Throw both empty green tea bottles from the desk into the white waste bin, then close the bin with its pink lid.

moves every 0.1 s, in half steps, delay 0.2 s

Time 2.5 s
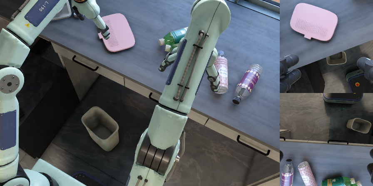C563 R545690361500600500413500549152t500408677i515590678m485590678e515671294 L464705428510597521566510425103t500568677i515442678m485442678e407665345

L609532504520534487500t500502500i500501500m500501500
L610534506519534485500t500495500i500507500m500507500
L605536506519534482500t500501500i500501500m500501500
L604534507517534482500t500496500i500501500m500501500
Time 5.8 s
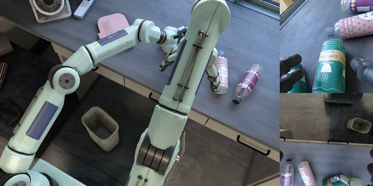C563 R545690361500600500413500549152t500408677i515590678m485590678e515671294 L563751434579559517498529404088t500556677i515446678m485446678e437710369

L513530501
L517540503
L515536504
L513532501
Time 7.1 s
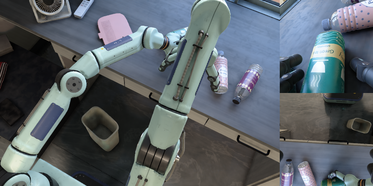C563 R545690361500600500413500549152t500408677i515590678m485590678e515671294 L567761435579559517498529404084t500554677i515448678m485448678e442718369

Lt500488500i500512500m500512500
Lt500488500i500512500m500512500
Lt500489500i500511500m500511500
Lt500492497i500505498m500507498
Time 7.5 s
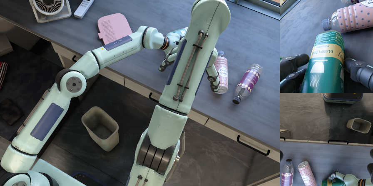C563 R545690361500600500413500549152t500408677i515590678m485590678e515671294 L567761435579559517498529404057t500541677i515461678m485461678e442718369

Lt500482494i500511496m500514496
Lt500473491i500517495m500520494
Lt500475492
Lt500473491i500519495m500522494
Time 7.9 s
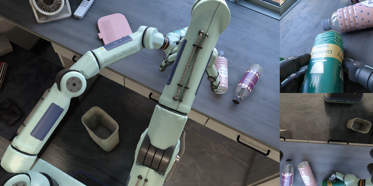C563 R545690361500600500413500549152t500408677i515590678m485590678e515671294 L567761435579559517498529404051t500538676i515465677m485463678e442718369

Lt500474492
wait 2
L494482499
L489462498
L478444493
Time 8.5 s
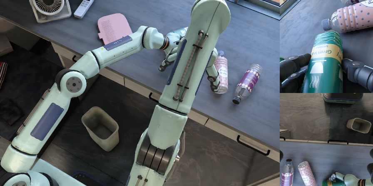C563 R545690361500600500413500549152t500408677i515590678m485590678e515671294 L567761435579559517498529404048t500536676i515466677m485464678e442718369

L471442486
L459440482
L452444479e439440502
L449454479498502501500
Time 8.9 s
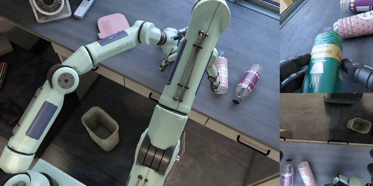C563 R545690361500600500413500549152t500408677i515590678m485590678e515671294 L563750433579559517498530405048t500536676i515466677m485464678e437710369

L457468479498502504500
L473484485
hold
hold
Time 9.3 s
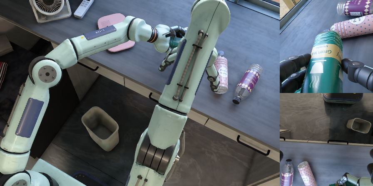C563 R545690361500600500413500549152t500408677i515590678m485590678e515671294 L553741429578560517498529404048t500536676i515466677m485464678e425698369

hold
L500498500
hold
hold
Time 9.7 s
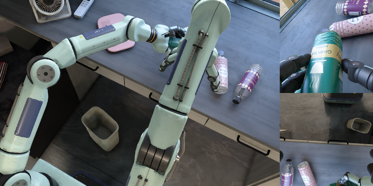C563 R545690361500600500413500549152t500408677i515590678m485590678e515671294 L552741428578560516497529404048t500536676i515466677m485464678e424697368

L500498500
hold
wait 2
L483478492
L461458481
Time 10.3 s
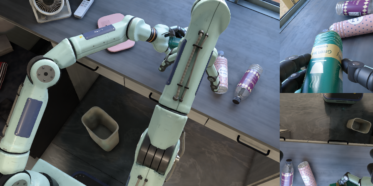C563 R545690361500600500413500549152t500408677i515590678m485590678e515671294 L552741429578560516497529404048t500536676i515466677m485464678e424697368

L434454467
L418472456498502504500
L406488453498502508500
L401498449498504511500
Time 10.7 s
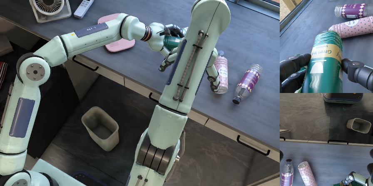C563 R545690361500600500413500549152t500408677i515590678m485590678e515671294 L545735425578560516498529404048t500536676i515466677m485464678e415689366

L399506447496506515500
L401512449495508518500
L402518448496508522500
L403522449495508525500
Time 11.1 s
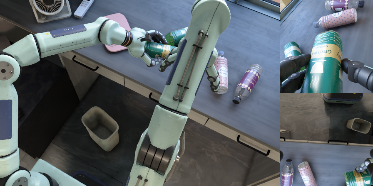C563 R545690361500600500413500549152t500408677i515590678m485590678e515671294 L525734415574565515494528404048t500536676i515466677m485464677e397676360

L404528451495510525500e454472468
L405534455496510527500e458478470
L407538454496510527500
L408542453498510526500
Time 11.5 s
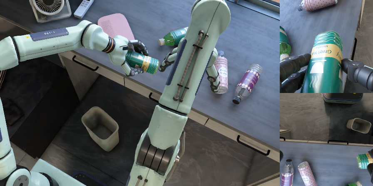C563 R545690361500600500413500549152t500408677i515590678m485590678e515671294 L504739404564576509485524404048t500536676i515466677m485464677e385669351

L411548456498510526500
L411554461499510527500
L413562464499510527500
L418568464501510526500
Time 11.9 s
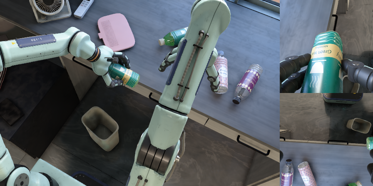C563 R545690361500600500413500549152t500408677i515590678m485590678e515671294 L484748395551586505475520405048t500536676i515466677m485464677e378664344

L422578470501510526500
L431582476502512528500
L441590484503512527500
L449596489503512527500
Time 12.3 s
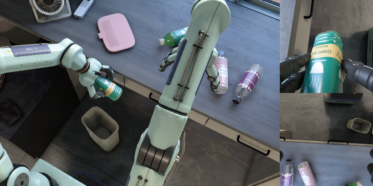C563 R545690361500600500413500549152t500408677i515590678m485590678e515671294 L466762388535594503466516407048t500536676i515466677m485464677e375661340

L458602495505510525500
L468606500505510525500
L478608503507510524500e551538558
L483610507507512524500
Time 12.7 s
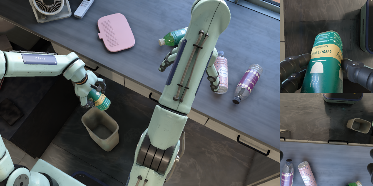C563 R545690361500600500413500549152t500408677i515590678m485590678e515671294 L455782386518598504456511411048t500536676i515466677m485464677e379664345

L489610509508512523500
L493610512510512522500
L498610511511512524500
L499610513511512524500
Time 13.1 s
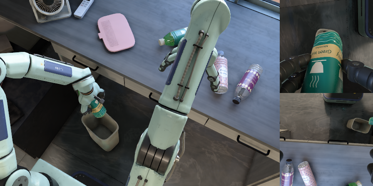C563 R545690361500600500413500549152t500408677i515590678m485590678e515671294 L450806387501600507447506416048t500536676i515466677m485464677e391673357

L503610512510512522500
L503612512509512518500
L505612511510510515500e588586527
L505612511509508513500
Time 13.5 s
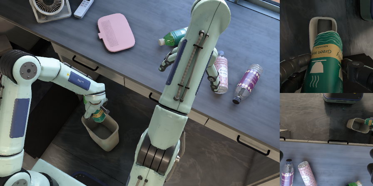C563 R545690361500600500413500549152t500408677i515590678m485590678e515671294 L449829390486598514439502421048t500536676i515466677m485464677e412687366

L505612511507506510500
L505612511506504506500
L504606509
L504600507
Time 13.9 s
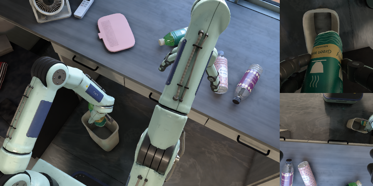C563 R545690361500600500413500549152t500408677i515590678m485590678e515671294 L450853392477595519434499425048t500536676i515466677m485464677e429706371

L502584506
L502566503
L502536503
hold
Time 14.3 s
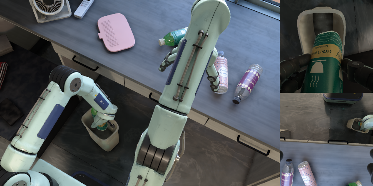C563 R545690361500600500413500549152t500408677i515590678m485590678e515671294 L450874394476595521434499425048t500536676i515466677m485464677e437724374

L501500502
hold
hold
hold
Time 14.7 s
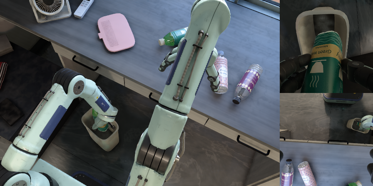C563 R545690361500600500413500549152t500408677i515590678m485590678e515671294 L450878394476595521433500425048t500536676i515466677m485464677e438728375

L501526502
L501554502
L501574502
L502574503e507574503
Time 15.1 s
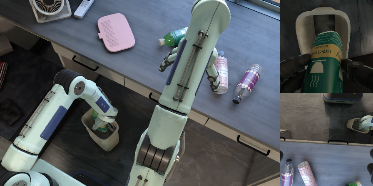C563 R545690361500600500413500549152t500408677i515590678m485590678e515671294 L451882394476595521433500425048t500536676i515466677m485464677e438730375

L501566502e504566502
L500554500e504552499
L500530500e503530498
Le502510499
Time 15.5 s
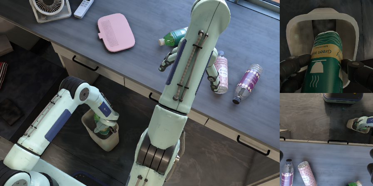C563 R545690361500600500413500549152t500408677i515590678m485590678e515671294 L451897395476595521434500425048t500536676i515466677m485464677e440745375

hold
hold
Lt500487497i500509498m500511498
Lt500501500i500501500m500501500
